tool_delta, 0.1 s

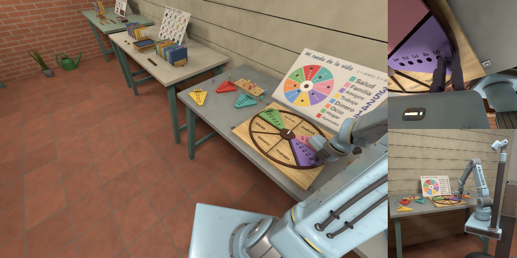R 507 550 293, 0 100 0, 27 1 -96, 11. Base. Camera 1449, 0 76 65, 100 0 0

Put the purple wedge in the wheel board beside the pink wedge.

R500500500500500500512 B500500500
